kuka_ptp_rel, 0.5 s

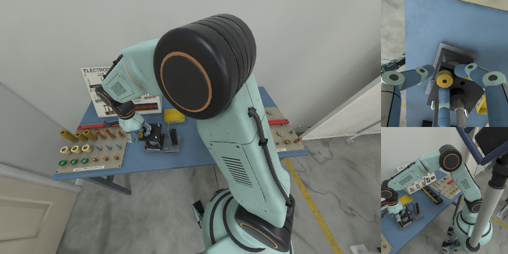R joints -32 24 95 -5 54 72, 428 269 1010, 0 1 -100, 79 -61 0, 35, tips 0 -25 147, 22 13 147, -23 13 147. Torso joints 280. Base. Head -24 54. Camera 39 180 1520, 53 -24 -81, -41 -91 0

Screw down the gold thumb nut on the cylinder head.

PTP_REL {A1 -0.08, A2 0.05, A3 -0.14, A4 -0.03, A5 0.34, A6 58.04}
GRIP(35.4)
